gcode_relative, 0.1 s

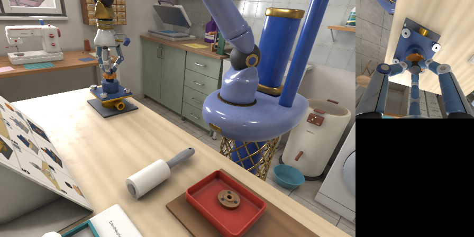R 447 -346 159, 0 0 -100, 99 -12 0, 18, tips 0 -16 145, 15 9 146, -16 10 146. Base. Camera 801 448 410, -60 -64 -48, -75 65 6

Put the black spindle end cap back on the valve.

G91 G1 X-0.1 Y0.0 Z-1.0 A0.0 B0.0 C0.0 S3.2
M100 (thumb) 0.0 3.9 -2.9
M100 (index) -4.1 -2.1 -4.2
M100 (middle) 4.0 -2.9 -5.0
